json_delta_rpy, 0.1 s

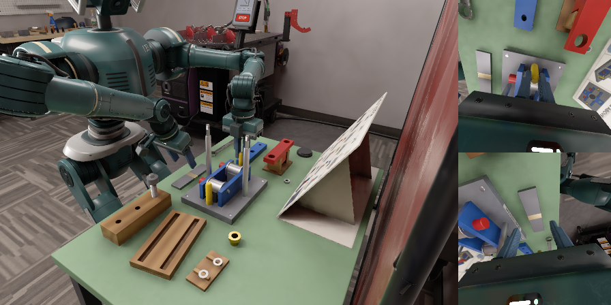R 314 -18 78, 2 42 -91, -100 3 0, 60. L 456 87 94, 0 1 -100, 100 0 0, 15. Base. Camera 827 -573 522, -47 74 -49, 84 54 1

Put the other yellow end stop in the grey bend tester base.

{"left": {"position": {"x": 0.5, "y": -0.7, "z": -0.8}, "grip": 0.00}}
